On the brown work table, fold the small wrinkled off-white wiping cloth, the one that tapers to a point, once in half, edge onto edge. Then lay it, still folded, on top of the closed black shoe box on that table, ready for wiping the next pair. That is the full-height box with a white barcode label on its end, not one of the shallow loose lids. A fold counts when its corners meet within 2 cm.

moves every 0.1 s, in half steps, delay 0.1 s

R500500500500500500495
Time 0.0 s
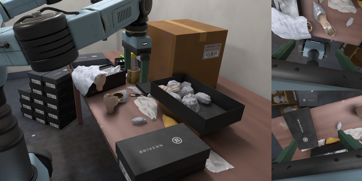C527 R502572415501600500456500590110e460530354 L462565506500600500543500410110e399521544

R502502505500510500500 L489498506
R504504515500524500491 L471496515
R509506528501542498500 L447492529
R514508537502560496491 L425490538
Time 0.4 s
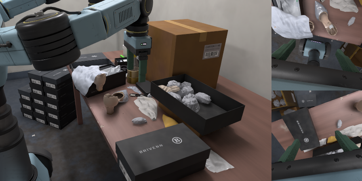C527 R503572417501600500468500595096e460530355 L458565508500600500544500410110e396521547

R516510542504570495500 L415488542
R516510542505572494491 L412488543
R518512543505572494500 L412488543
R518512543507572494491e508494530 L412488543
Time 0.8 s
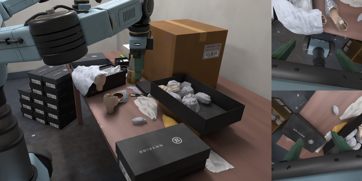C527 R506574426505600502519497598078e463530361 L439562518501600500543499410110e382521560

R518514543510572493500e507494528 L412488543e417500541
R518512541512572492490e508498526 L412488543e413502537
R517514541512572492500 L412488543
R518516543514572493491 L413486546
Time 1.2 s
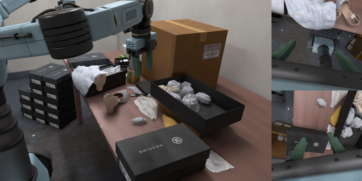C527 R510577435511599505567489573059e465529368 L420560527501600500543499410110e364522570

R518516543516572494500 L425488538
R517516541516572494491 L444492527
R517518539518572495500 L468496516
R518520541520570494491 L488498508
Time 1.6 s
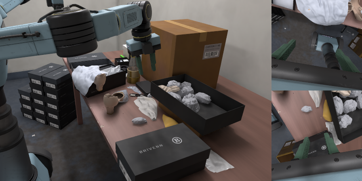C527 R514581444519598508594480526041e467530374 L406558535501600499543499410110e348525575

R518520541522570495500
R517520541524570496491e503502523
R516522538525570494500
R516522538527568495500
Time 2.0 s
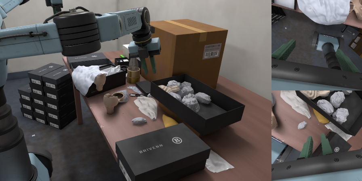C527 R518586453528595512593476472023e468532380 L405557535500600500543500410110e346526575

R516526538530568496500
R516526536532568497500
R515528535533566495500
R515528535535564496500
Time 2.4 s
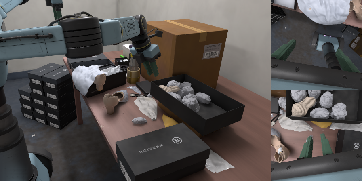C527 R522591461538591516565486426023e469535384 L405557535500600500543500410110e347526575

R512526527531554499500
R509518519522538499500
R506510511514522498500
hold
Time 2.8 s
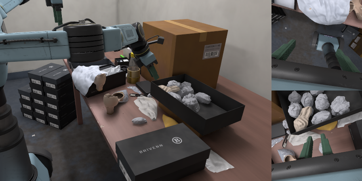C527 R524596467546587519535502406023e469539388 L405557535500600500543500410110e347526575

hold
hold
R500504500 L500504500
R500512500e499508502 L500512500e498508499
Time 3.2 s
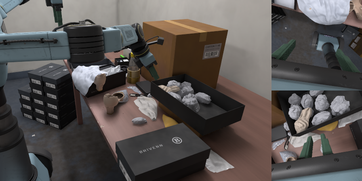C527 R524596467546586520533504406023e469540388 L405557535500600500543500410110e347526575

R500524500e499522502 L500524500e498520499
R498536499e500536500 L500536500e500534500
R500546500e500542500 L500546500e500542500
R500554500e501548503 L500554500e499548502
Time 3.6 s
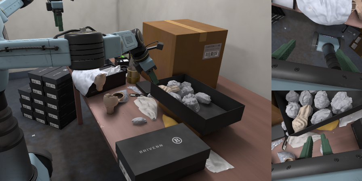C527 R524602467546586520534504406023e469544388 L405564535500600500543499410110e346530575

R500546500e499544502 L500546500e500542500
R500542500e500542500 L500540500e500540500
R500538500e500540500 L500538500e500540500
R501538498e500538500 L500540500e500540500
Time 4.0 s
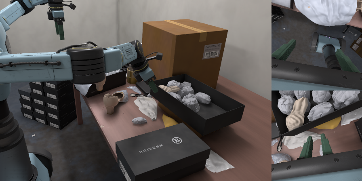C527 R524613467546586520534504406023e469554388 L405574535500600499543499410110e346539575

R500540500e500540500 L500540500e500540500
R500542500e500542500 L500540500e500540500
R500538500e500540500 L500538500e500540500
R500540500e500540500 L500542500e500542500
